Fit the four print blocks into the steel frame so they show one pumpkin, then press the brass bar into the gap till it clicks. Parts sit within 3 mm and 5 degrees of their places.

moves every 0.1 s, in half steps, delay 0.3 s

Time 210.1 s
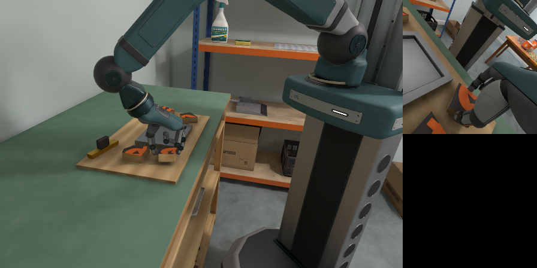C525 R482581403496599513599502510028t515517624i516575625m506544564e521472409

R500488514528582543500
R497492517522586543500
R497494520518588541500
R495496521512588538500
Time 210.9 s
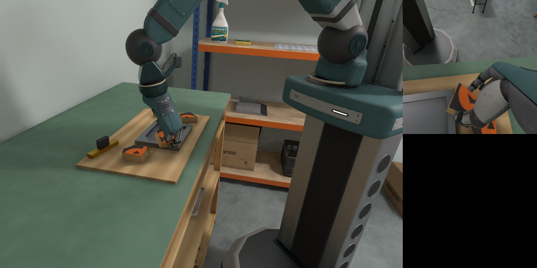C525 R481576411490580559537558427028t515517624i516575625m506545563e532455415

R494494523490592532500
R494494525485592531500
R495496527481592529500
R497498525478590529500
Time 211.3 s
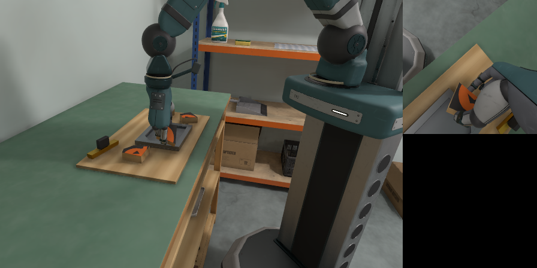C525 R480575416511582556470556423028t515517624i516575625m506545563e537449421

R500498525474590531500
R502498528470588529500t502511499
R504500530467586529500
R505504531463584530500
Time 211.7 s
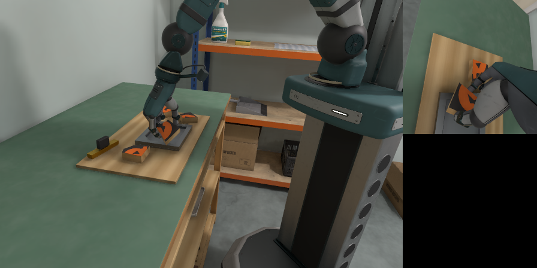C525 R480575420522593530417533455028t515517624i516575625m506545563e542445426

R508506531460580530500
R507508527463568528500
R507508521468554522500
R504510516477536517500
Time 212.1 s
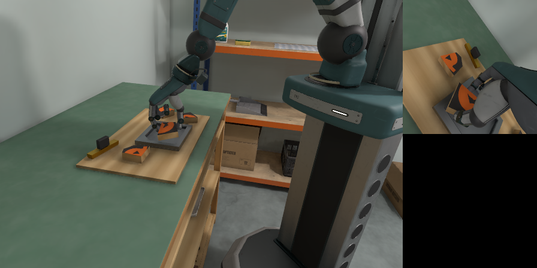C525 R481576425508599493401508508028t516517624i516575625m506545563e545443430

R503512511486522511500
R503510506493510504500
R500502503499504501500
R501500501
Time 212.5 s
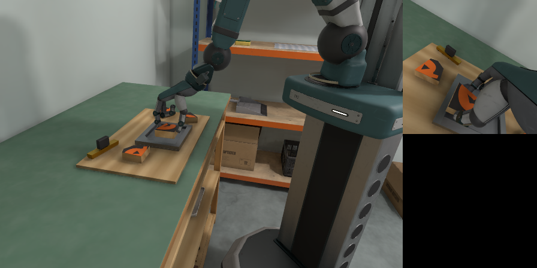C525 R481578427491597476407500536028t516517624i516575625m506545563e542444432

hold
hold
R503508503504496499500
R504516504507492499500
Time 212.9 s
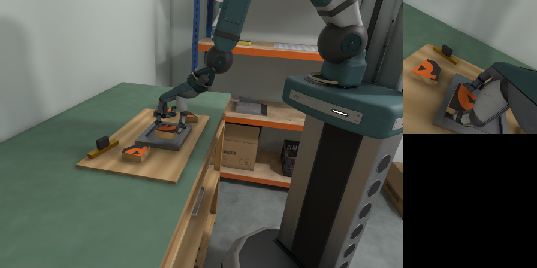C525 R481578427489596475407500538028t516517624i516575625m506545563e542445432

R501520504506492500500
R500518503503496500500t500508499i500492499
R501516501t500503500i500497500
R501512501t500499500i500501500
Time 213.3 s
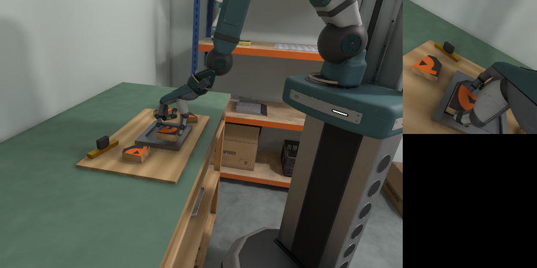C525 R482581428491597478406499534028t516517624i516575625m506545563e540446433

R501508501t500497500i500503500
Rt500495500i500505500
Rt500492500i500508500m500499505
Rt500491500m500498507
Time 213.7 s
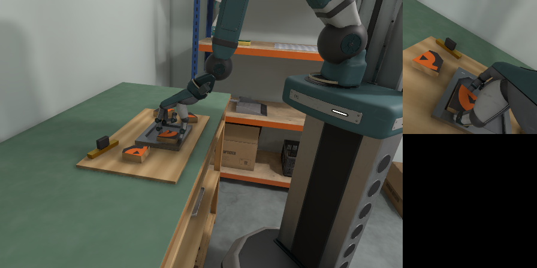C525 R482583428491597478406499533031t515515625i515577625m506545563e537448433

Ri500504500m500498508
R500498500i500501500m500500506
R497480497t500501500m500501504
R492464491500498500500t500496500i500506500
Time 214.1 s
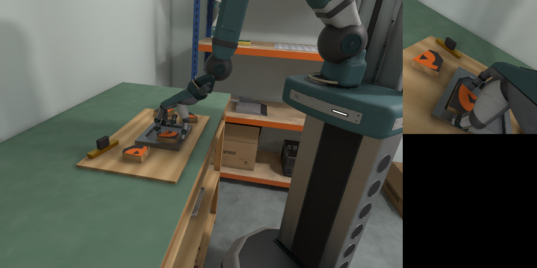C525 R482584428491597478406499534042t515507625i515585625m506543570e537448433

R469460466501490499500m500500502
R442470437503480500500m500500501
R428486420504476499500
R428496417503478497500
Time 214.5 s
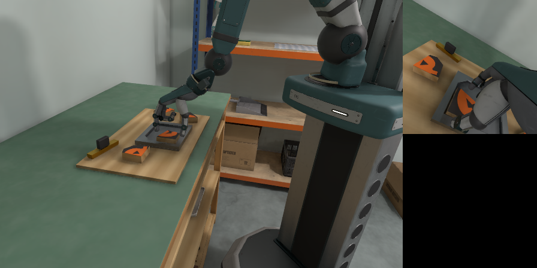C525 R479578426492597478405499531047t516504625i515589626m506544574e542445431

R439502425501482499500
R453508440500486500500
R468512461501490501500
R481512477
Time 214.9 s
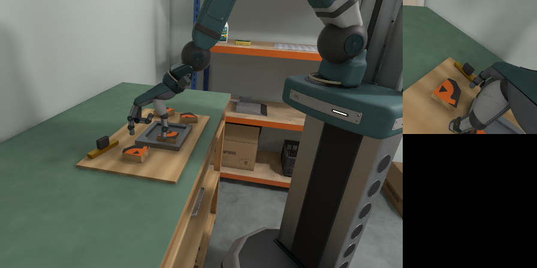C525 R465576410497598480401500515050t515503625i515590626m506543574e538448425

R492508489500498500500
hold
R501502499
hold
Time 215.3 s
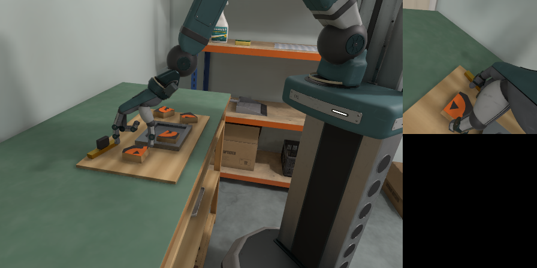C525 R460579404498598481401500511050t515503625i515590626m506543574e534452422

R500502500
R501510499
R500522497500498500500
R499526499
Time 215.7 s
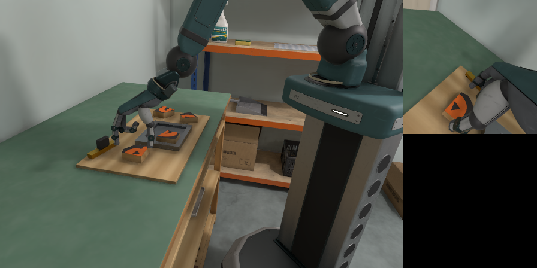C525 R460579404498598480401500511050t515503625i515590626m506543574e534452422

R499524499t500505500i500495500
R501516501t500511500i500489500
R501510501t500511500i500489500
R500504503500500500500t500510500i500490500
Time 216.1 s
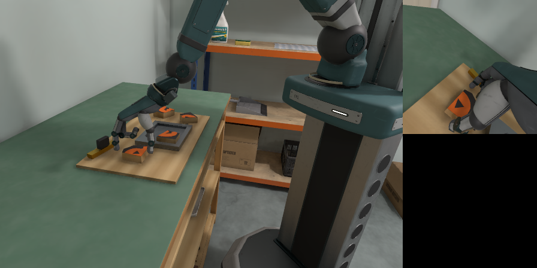C525 R460584404498598481400500510049t515503625i515590626m506543574e531455421

R499502501t499499500i500499500
Rt500502500i501496500m500500499
Rt500507499i501493499m500500497
R500500500500498500500t501510499i501491499
R500500497508490500500t500509499m500500497
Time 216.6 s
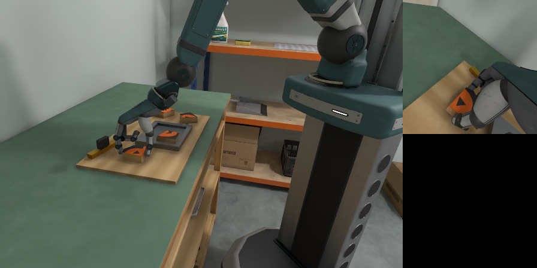C525 R460585404498598481401500510036t515511625i515580626m506544574e530456421

R500498494517478500500t500512499i500489499m500500497
R502498493525464500500m500500497
R502500493532456502500m500500497
R502500493534452506500
R502500493534450509500m500500497
